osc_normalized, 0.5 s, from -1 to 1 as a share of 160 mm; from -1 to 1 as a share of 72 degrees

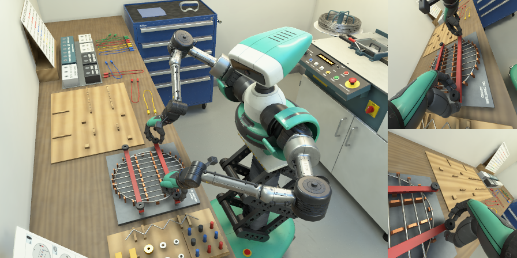R 466 -144 66, 0 1 -100, 64 -77 0, 32, tips 15 23 124, 24 71 125, 6 70 125, -10 41 57, -22 41 51. L 475 176 68, 0 0 -100, -43 91 0, 33, tips 15 -23 124, 24 -70 125, 6 -72 126, -10 -42 57, -22 -42 52. Base. Camera 688 890 965, -28 -73 -63, -94 35 1

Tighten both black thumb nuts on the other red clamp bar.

[0.001, 0.003, -0.002, -0.006, -0.004, 0.672, 0.20, 0.000, 0.000, 0.000, 0.000, 0.007, 0.000, 0.000, 0.000, 0.000, -0.001, 0.000, 0.031, 0.000, 0.000, 0.029, -0.001, -0.005, -0.005, 0.003, 0.004, 0.668, 0.17, 0.000, 0.000, 0.000, 0.000, 0.000, 0.000, 0.000, 0.000, 0.000, -0.001, 0.006, 0.046, 0.001, 0.009, 0.024, 0.000, 0.000, 0.000]
